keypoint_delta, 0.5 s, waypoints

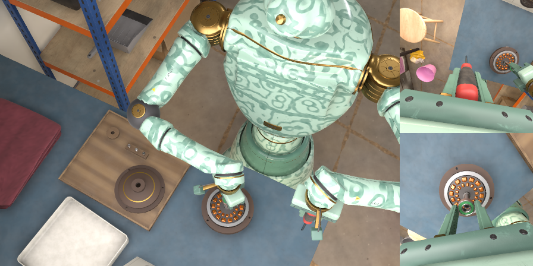R 32 1417 471, 0 100 0, -45 0 89, 34. L 234 1223 360, 0 100 0, -92 0 40, 29. Base. Camera 1545, -3 90 44, 100 4 0

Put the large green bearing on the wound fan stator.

R499506500485499530515499470 L500500500509499496491499504 B500500500
